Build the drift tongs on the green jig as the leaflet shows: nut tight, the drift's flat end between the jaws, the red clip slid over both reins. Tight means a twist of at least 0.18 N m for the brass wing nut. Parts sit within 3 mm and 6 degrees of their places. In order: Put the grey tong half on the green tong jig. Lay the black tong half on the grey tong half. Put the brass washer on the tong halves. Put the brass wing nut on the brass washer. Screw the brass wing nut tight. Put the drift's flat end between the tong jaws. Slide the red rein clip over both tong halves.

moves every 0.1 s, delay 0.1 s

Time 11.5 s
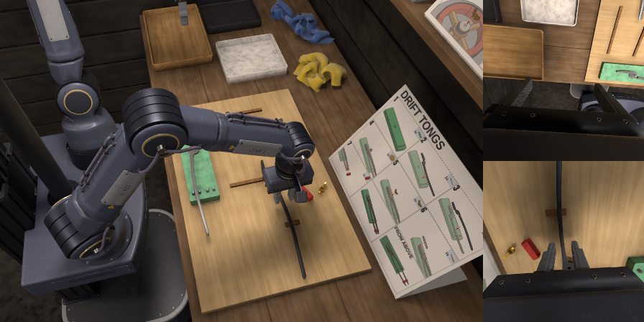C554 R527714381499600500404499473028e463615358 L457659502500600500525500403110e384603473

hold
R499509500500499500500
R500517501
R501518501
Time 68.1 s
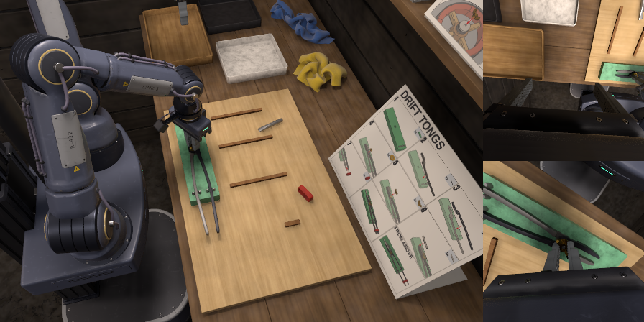C554 R465713423499600500428499570013e413609387 L456659503500600500525500403110e384603473

hold
hold
R500500500500501500534
hold
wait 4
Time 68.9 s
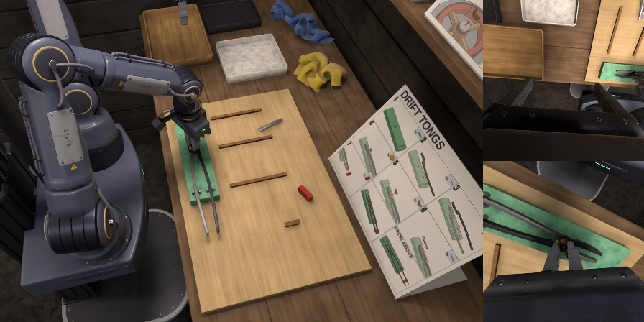C554 R465713423500600500432500573013e410610390 L456659502500600500525500403110e384603473

hold
hold
hold
R499500498
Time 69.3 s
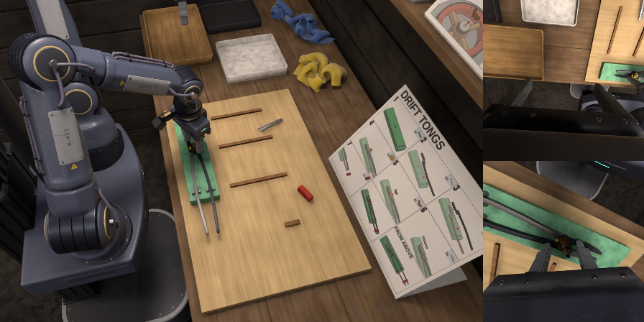C554 R466713424500600500432500573047e410610390 L456659503500600500525500403110e384603473

R499500498500496500500e498501501
R499500498500478500500e498501500
R499499498500462500500
R499499499501470500500
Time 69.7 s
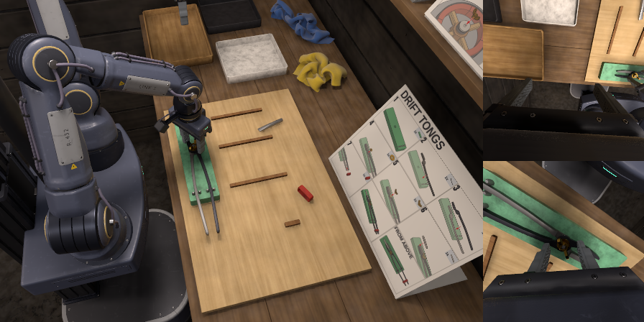C554 R465713423500600500417500556047e410611390 L456659503500600500525500403110e384604473

R500499499
hold
hold
R499495499500492500500 L506505494500499500460
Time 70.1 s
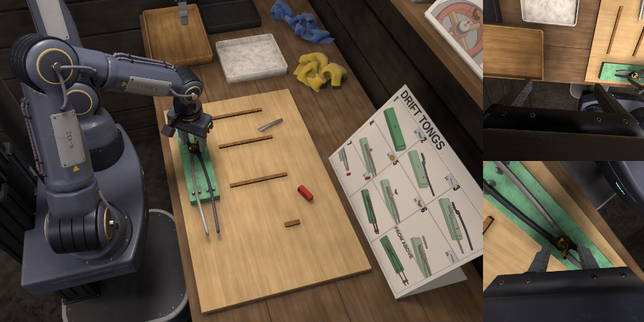C554 R466713423499600501409499541047e412609388 L456659503500600500525500403110e384604473

R500489498500484500500 L514511488500498500460
R502485496500478500500 L523517480500498500460
R505482493500472500516 L531522474500497500500
R517484484500465500500 L536526471500496500500
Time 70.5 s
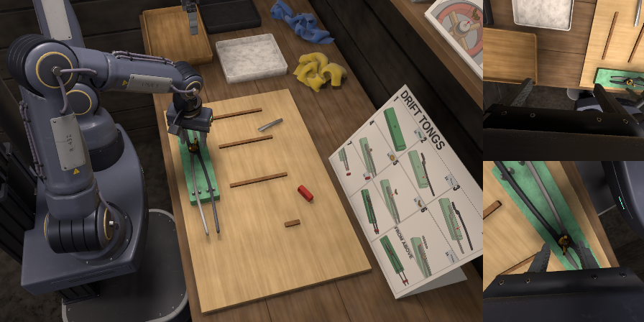C554 R466708423499600500401499515047e414607384 L464665497500600500527500404105e388604474

R529488475500458500500 L536527471500496499460
R535492471500455500500 L535526473500495499460
R536495468500453499500 L536526473500495499460
R535496468500453499500 L536526473500496500460
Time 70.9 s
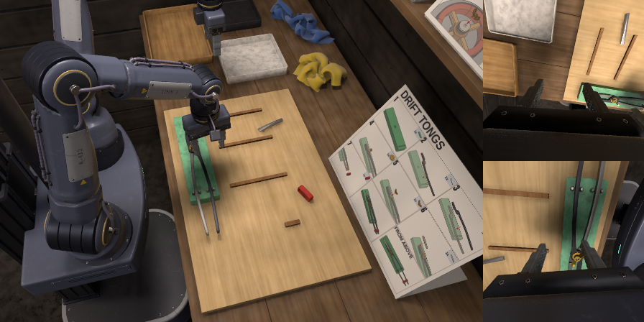C554 R480704412499600500412499452063e425604373 L481677485500600500535500406070e402606476

R535495469500453500500 L535527473500496500460
R536496470500453500500e526502481 L536527473500496499500
R536496469500452500500 L537527473500496499500
R535495470500453500500 L536526473500496499500
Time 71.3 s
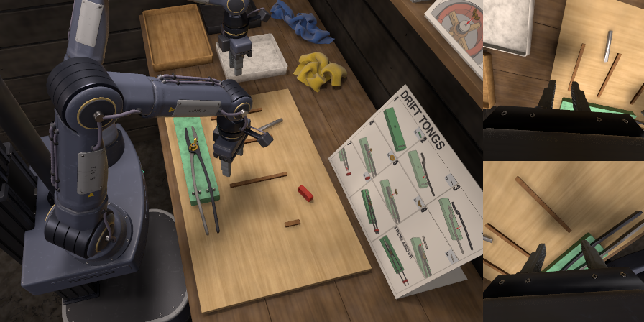C554 R496702399500600500465500406063e438603362 L497690473500600500540500408028e419610475

R537495470500452499500 L536527472500496499500
R536496470500453499500 L537527473500496499500
R532496472500458500500 L536528474500496500500
R524496478499467500500 L533530476500496500500
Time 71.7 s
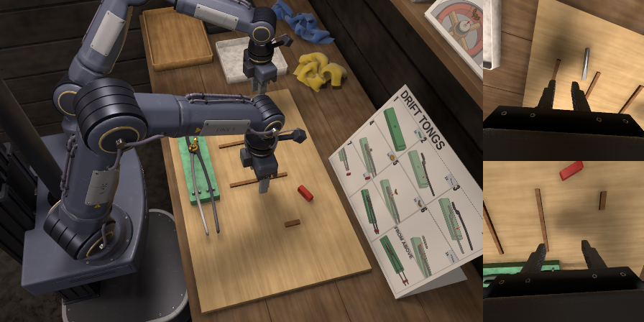C554 R512700386500600500535500406063e448606354 L514702461500600500546500411028e437618470

R515498487500478499500 L528531479500496499500
R507499494500489499500 L518527486
L508520492500499499500
L503509498
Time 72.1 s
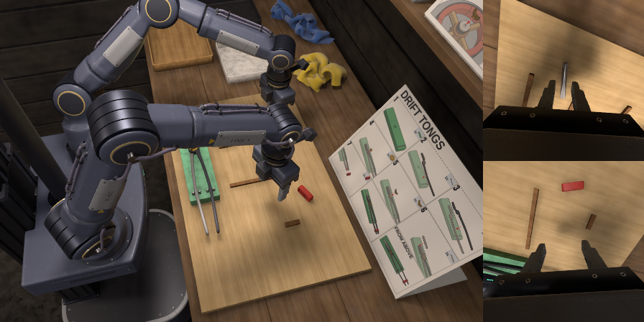C554 R518700381500600500559500419063e453608350 L524715454500600500550500413028e451629464

L500502500
R499499500500500500500
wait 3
R499499501
L498499500
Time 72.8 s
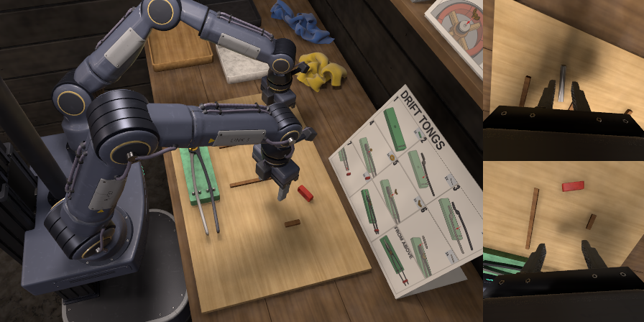C554 R518700381500600500559500419063e453608350 L525716453500600500550500413028e452630463

R499499501
hold
hold
hold
L500504500
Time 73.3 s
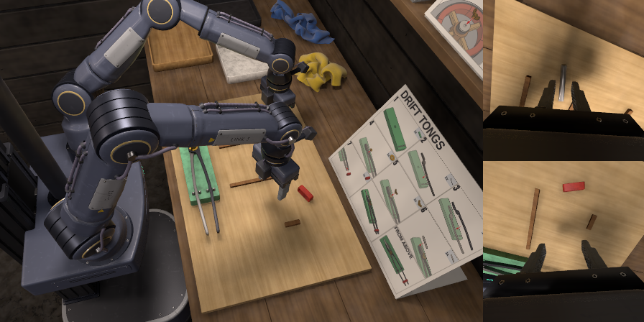C554 R518700381500600500559500419063e453608351 L525716453500600500550500413028e452630464

L500510501
L500514501
L500515501
L500512501
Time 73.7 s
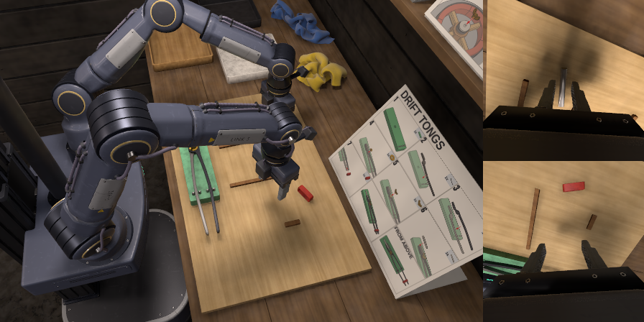C554 R518700381500600500559500419063e453608351 L525721454500600500550500413028e453631464

L499507501
L499503500
hold
L499500500500499500500
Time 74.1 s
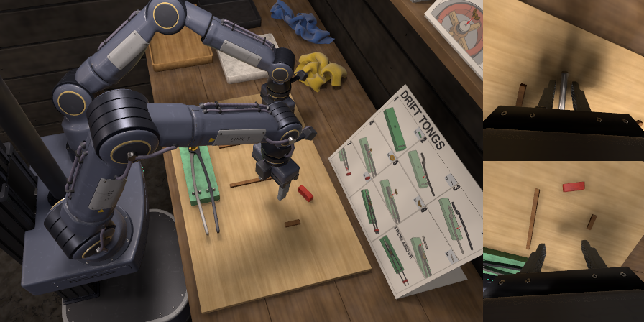C554 R518700381500600500559500419063e453608351 L525724454500600500550500413028e454633464

L499500500500499500472
hold
hold
hold
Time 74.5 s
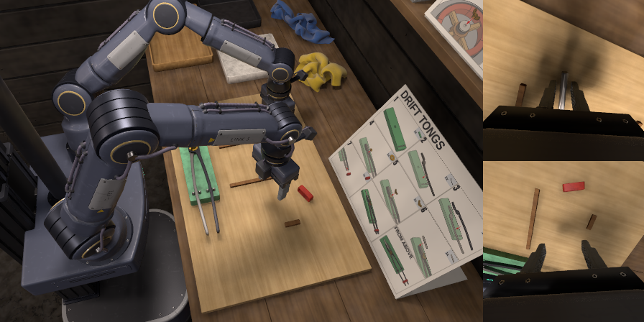C554 R518700381500600500559500419063e453608351 L525724454500600500551500414018e454633464

hold
hold
L499496500
L499489500
L499482500
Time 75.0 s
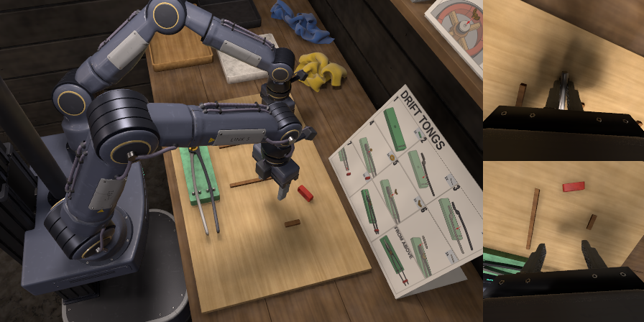C554 R518700381500600500559500419063e453608351 L525724454500600500551500414011e454633464

L500481500
L500485499
hold
L499498500
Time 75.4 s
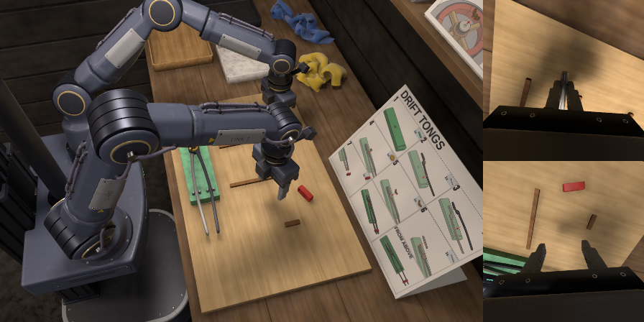C554 R518700381500600500559500419063e453608351 L525717454500600500551500414011e452630464

hold
hold
L494492499500497500500
L486484499500493500500
L470483497500484500500
